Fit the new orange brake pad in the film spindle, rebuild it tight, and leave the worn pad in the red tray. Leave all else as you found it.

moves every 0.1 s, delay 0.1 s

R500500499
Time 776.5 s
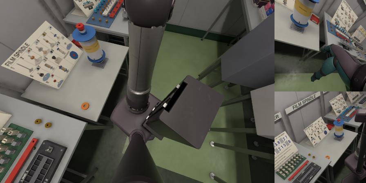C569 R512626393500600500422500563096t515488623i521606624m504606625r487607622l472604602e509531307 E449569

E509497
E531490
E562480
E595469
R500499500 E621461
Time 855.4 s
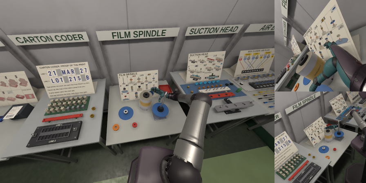C548 R544676392406513467467500594096t515464607i521629608m504629609r487629605l470623585e591608324 E513548

Rl500500501
Rl500501500
hold
Rt500502503i500497503m500499502r500499501
Rt502508508i501492508m501493506r500482507l500495506
Rt500515512i502485512m502485511r500435503l503463520
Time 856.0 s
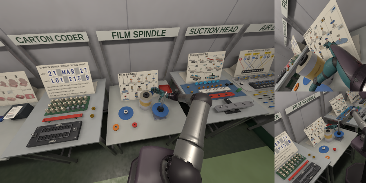C548 R544676392406513467467500594096t515466608i521627610m504629610r487629606l470623585e591608324 E513548

Rt499519512i502484511m502482513r502419476l507427506
Rt501516509i501485509m502486510r503436453l508424473
Rm501490506r502472459l506454458
Rt500504502r501494481
Ri500498501
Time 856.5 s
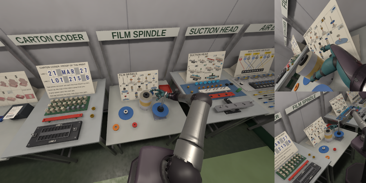C548 R544676392406513467467500594096t517487623i523607624m506608625r489541569l478539568e591608324 E513548

R500499498t498506501i500491501m500493500r501500498l501500494
R504494496497502500500t499512501i500485501m500488500
R510488492494504501500t500513501i500486501m500488500r500500499
R518480487490507502500t500511501i500488500m500488500
R524474482486509503500i500488500m500488500
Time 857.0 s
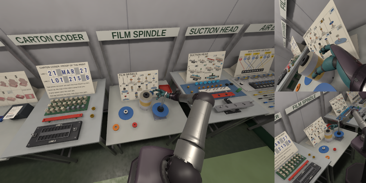C548 R546673390405511469470504595080t515498624i523591625m506595625r490540566l479539560e592605323 E513548

R528470479483511504500t500503499i500489500m500488500
R529468476482511505500t500502498i500488500m500488500
R529468475482511506500t500507499i500488500m500488500e506460476
R529469475482510507500t500510500i500488500m500488500
R528469474482510508500t500511500i500495500m500488500
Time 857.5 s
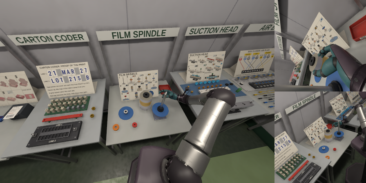C548 R559660381401498485485528595051t515508624i523573625m506576625r490540566l479539560e597587313 E513548

R528470473482510508500t500511500i500495500m500495500
R527472471482510509500t500511500m500495500
R526475469482510509500t500511500
R523479465483511510500t500504499i500497499m500496499
R520483462484512510500t501513497i499492498m500492497r500500498l500501498
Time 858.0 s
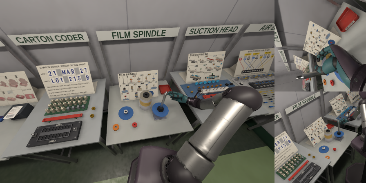C548 R571647369402482504494553585026t515524625i523566625m506566625r490540566l479539560e598572300 E513548

R515492458485512510500t500503499i500498499m500499499r501500500l500501500
R510501455485513510500t500510498i500497499m500497499r500500498l500501498
R505513454486513509500t499497502i501505502m500505502r500500501l500500501
R500523455486514509500t500501500i500501500m500500501l500499500e505497489
R497532460485514508500t500496501i500503501m500503501l500500501
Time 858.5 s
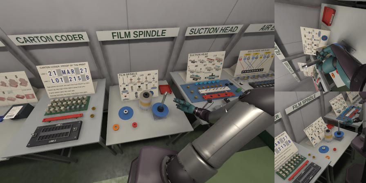C548 R577646351409472530501571570017t515531624i523563625m506563624r490540565l479539559e598562289 E513548

R496537465484513509500l500500501
R496540470484512509500
R497542474484511510500
R496542479485511511500
R497542483485510512500
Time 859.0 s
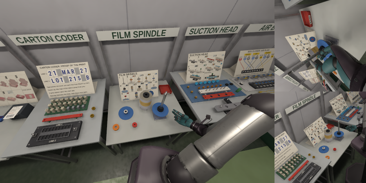C548 R576663338422470555502586550021t515529624i523565625m506565625r490540566l478539560e604568288 E513548

R496542486485510513500
R496542489485510514500
R493540495486509514500
R491537501488508513500e511536513
R487529510491506511500
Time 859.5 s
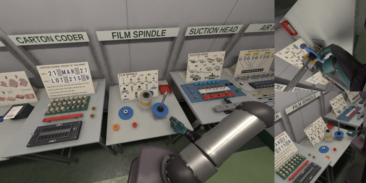C548 R575682335438469572488594531021t515529624i523565625m506565625r490540566l478539560e614583291 E513548

R483520517494505508500
R480510525
R478504528
R480500526499500500500
R484500520
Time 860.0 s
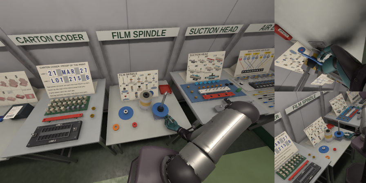C548 R567689344446469578481595525021t515529624i523565625m506565625r490540566l478539560e614592298 E513548

R490499512
hold
hold
hold
Rt500504500i500495500m500496500
hold
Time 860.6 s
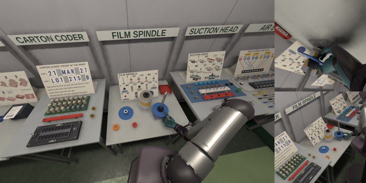C548 R564689349445469578481595524021t515529624i523565625m506565625r490540566l478539560e611592301 E513548

Ri500495500m500496500
Rt500503500i500495500m500496500
Ri500495500m500496500
Rt500503500i500495500m500495500
Rt500503500i500495500m500495500
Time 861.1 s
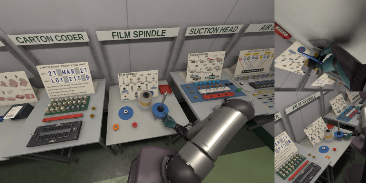C548 R564689349445469578481595524008t516534624i523556626m506558625r490540566l478539560e611592301 E513548

Rt499503500i500495500m500495500
Rt499503500i500499499m500495500
Rt500501500i500498499m500500499
Rt501506498i499497498m500499498r500500499l501500498
Rt501510496i499494498m499497497r500500497
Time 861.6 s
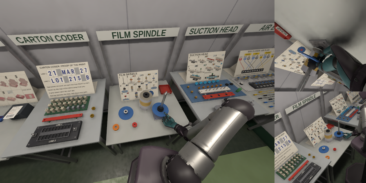C548 R564689349445469578481595524003t515536624i524554625m507554625r490540566l478539560e611592301 E513548

Rt501509497l501500497
Rr500500497
Rm500496499r500500497l501500497
Rr500500497
Rr500500497l500500498
Rr500500497l500500498
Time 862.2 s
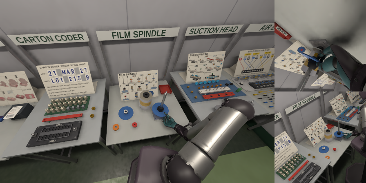C548 R564689349445469578481595524001t515537624i524553625m506553625r490540561l479539555e611592301 E513548

hold
Rr500501498l500501498
R500499499501500500500
R500499499503500502500
R500499500506500504500r499501499l500501499
R500499500508500506500
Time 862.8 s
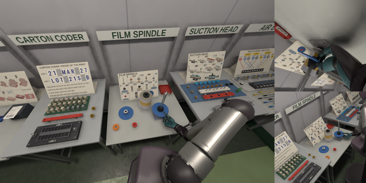C548 R564689349446468578480595525001t515537624i524553625m506553625r491541558l479540552e612593301 E513548

R500498500509500506500
R499492499507500505500t501509497r500501499l500501499
R500483499
R500468499e493472494
R500456500e487456491
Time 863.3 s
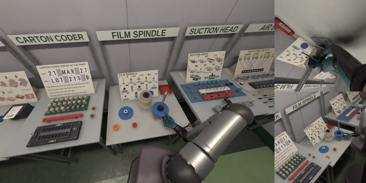C548 R564687348448457574474590534002t516537624i524553625m506554625r490542556l478542551e615598299 E513548

R499447499e482447487
R499444499
R499443499
R500444499
R499444499
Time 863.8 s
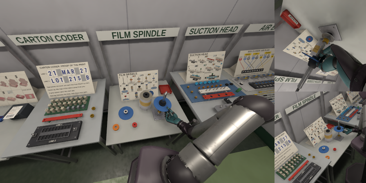C548 R564664349448457574474590534002t516537624i524553625m506554625r490542556l478542551e607574293 E513548

R499444499
R500446499
R500450499
R500457499500500499500
R500461499498500498500
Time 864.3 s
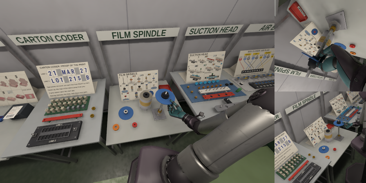C548 R564640349448457574474590534002t516537624i524553625m506554625r490542556l478542551e590551279 E513548

R500459499495500496500
R500455499494500495500
R499458499495500496500
R496466499497500498500
R485479500
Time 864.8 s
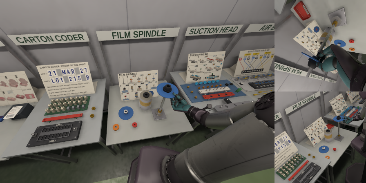C548 R564622349446466577479594527001t516537624i524553625m506554625r490542556l478542551e567537264 E513548

R472489502500499500500
R458500507
R450510514
R450520523
R455527529500502500500
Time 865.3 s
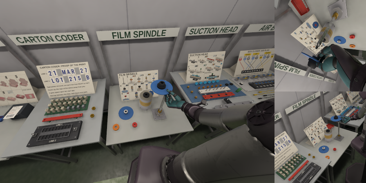C548 R551618352445467577480594526001t516537624i524553625m506554625r490542556l478542551e558535260 E513548

R464536531500504500500
R472545530500505500500
R480553525500505500500
R485558521499505500500
R490559515499505500500
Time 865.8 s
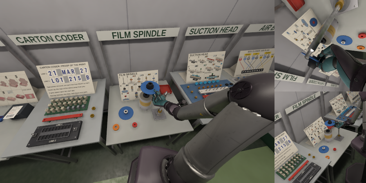C548 R534637366450467580481594527001t516537624i524553625m506554625r490542556l478542551e573547289 E513548

R493556510500504500500
R496544505
R499531502t502509498i498493498r500501500
R500516500
hold
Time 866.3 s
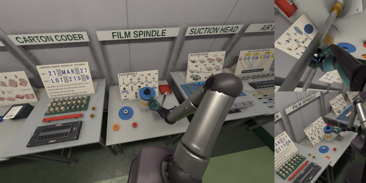C548 R532657370453467582482594528001t516537624i524553626m506554625r490542556l478542551e578563307 E513548

hold
hold
hold
R500499499500501500500
R500501499
R500505499501500502500
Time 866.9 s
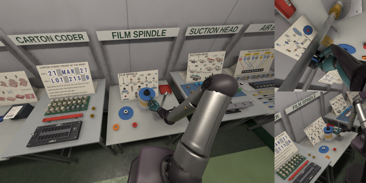C548 R532659370454467582483595528001t516537624i524553626m506554625r490543556l478542551e578564309 E513548

R501508499502500504500
R501509500
R501507499
R500504499
Rt500509496m500499499
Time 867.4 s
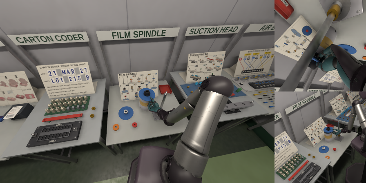C548 R532662370455465582479593529001t516537624i524553626m506552625r490543556l478542551e580569312 E513548

hold
hold
Rm500501501
R500500500t500506499i499497499m500501501
Rt500501500i500499500m500501500
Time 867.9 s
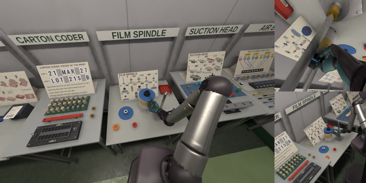C548 R532663370455465582479593529001t516535624i524552626m506551624r490543556l478542551e580570312 E513548

R500500499t500498500i500502500m500502500
R501499498t500497500i500505501m500505500
R502499496t500492500i500514500m500513501r500499502l500499501
R504499492t500491499m500516501l501498503
R507500486t500496500i500508499m500517502r500498506l501498506
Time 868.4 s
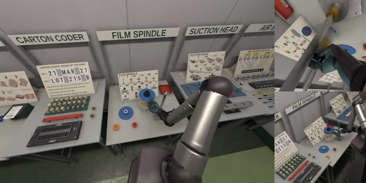C548 R532663369455465582479593529014t516529624i523560626m506557623r490542557l478541551e581570312 E513548

R511499478t500501500r500499504l500500504
R513499475m500501501l500499503
R512499479m500496500r500500502l500500502
R508499486
R504500492r500500502l500500502
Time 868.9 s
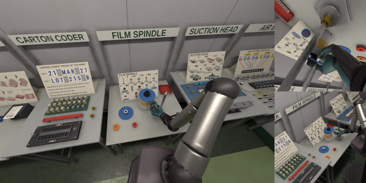C548 R537663361455465582479593529023t516528624i523565625m506567625r490541562l478540557e584569310 E513548

Rr500500502
Rr500500502
Rr500500502l501500501
hold
Rt499499500i500502500
Rt499492502i499511503m500492495
Rt499478502i497525502m499480478r500499500
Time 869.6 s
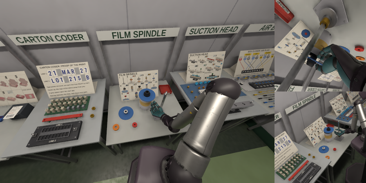C548 R537663359455464582479593529023t515528624i523566625m506565625r490541566l479540559e585570309 E513548

Rt500467500i493533499m500478461
Rt501469497i494528496m500488459
Rt501479496i495516496m501497475
Rm501499490
Rt500496499m500500495
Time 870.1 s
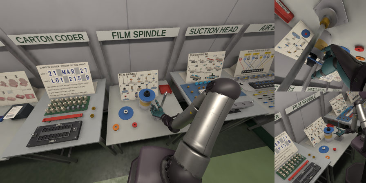C548 R537663360455464582479593529067t515491624i517604625m506543579r490540566l479540559e585570309 E513548

hold
Rm500501498
R502498497500499498500t500512502i500490502
R505497493501498495500i500489502
R509495488502495491500t500513501i500487501
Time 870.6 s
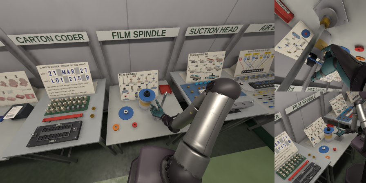C548 R538663359454465582480594529068t515490624i516603625m506543574r490540566l479540559e585569309 E513548

R513494482503493487500t500510500i500490500
R517493479503491484500t500504500i499498500
R518493477504490481500t500504500i500496500m500500499r500500499l500500499
R519495477506489481500i500498500m500501500r500500501l500499500
R519497478507489481500i500498499m500501500
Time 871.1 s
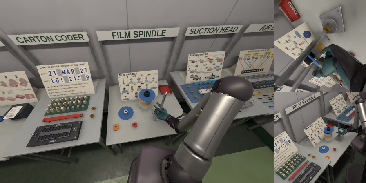C548 R543661352439473575496595532047t515504625i515590626m506543574r490540566l479540559e584561302 E513548

R520501481507489481500t500503500i500498500m500500501r500500501l500500501
R520504483507489481500t500502500i500498500m500499500
R520509486507489481500
R519513489507490481500i500497500m500500499r500500499
R517515493507490481500i499500500
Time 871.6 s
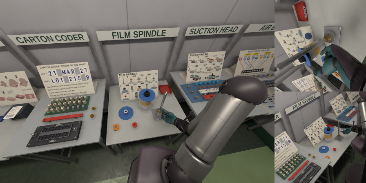C548 R551662343421487560517589542041t515508625i515585626m506543574r490540566l479539560e584558297 E513548

R516515497506491480500t500502500i500497500l500500499
R514515500506492480500t500501500i500501500
R512513503506493479500t500502500i500497500
R510512505506493479500t500499500i500502500m500500501r500500501
R508510506506492479500t500499500l500500501
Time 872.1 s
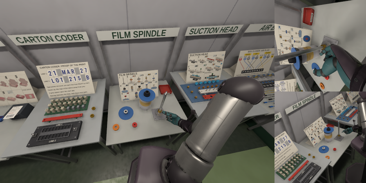C548 R558671342412510547538574555039t515509625i515583626m506544574r490540566l479539559e584560299 E513548

R507509507506492480500
R507508508506492480500
R506506509507492480500
R505505509507491480500
R504505509506490480500
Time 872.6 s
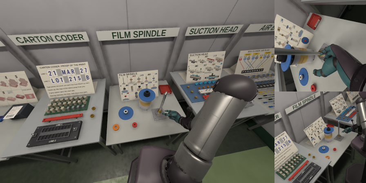C548 R561675345413531539550556566041t515508625i515585626m506544575r490540566l478539560e581559301 E513548

R504505509506490481500
R504504510506490481500
R504504510506489481500
R503504510506489481500
R502504510506488481500
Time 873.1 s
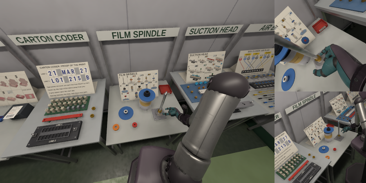C548 R564678349421554529552533579041t515508625i515585626m506544575r490540566l478539560e576558303 E513548

R502504510506488482500
R502504510506487482500
R501504510505487482500
R501505510505487483500
R499506510504487484500
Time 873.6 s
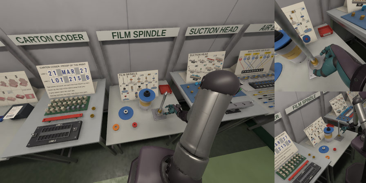C548 R565681354434572521541512590041t515508625i515585626m506544575r490540566l478539560e571558305 E513548

R499507509503488486500
R496509508503491489500
R491515505502494493500
R487522504
R482528505
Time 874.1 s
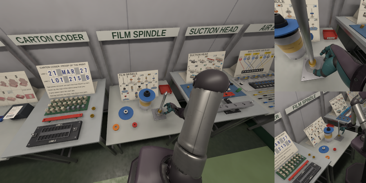C548 R564686358447584514527500596041t515508625i515585626m506544575r490540566l478539560e567560309 E513548

R483528504
R486522503
R491514501
R495506500
hold
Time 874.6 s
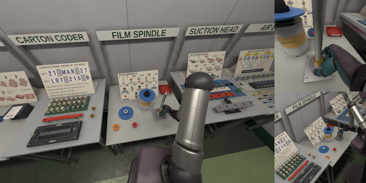C548 R558697359447584514526500597041t515508625i515585626m506544575r490540566l478539560e565569318 E513548

hold
hold
Rt500503500i500497500
Rt500510500i500489500
hold
Rt500510500i500488500
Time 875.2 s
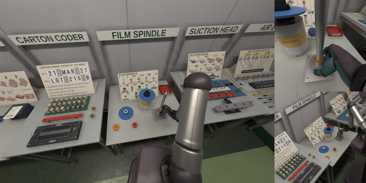C548 R557697359447584514526500597036t515511625i515581626m506544575r490540566l478539560e565570318 E513548

Rt500509500i500487500
Rt500510500i500488500
Rt500504500i500496499
Rt501511497i502486496m500500498r500501498l501500499
Rt502524492i504473490m500500497r500500497l501500497
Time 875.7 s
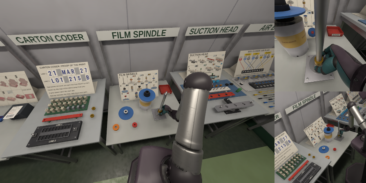C548 R557697360448584514526500597021t515521625i515571627m506544575r490540566l478539560e565570318 E513548

Rt503534487i506463484
Ri506464485m500500497r500500497l501500497
Rt504535488i506463485m500500497r500500497l501500497
Rm500500497r500500497
Rm500500497r500500497l500500498
Ri506463484m500500497r500500497l500500498
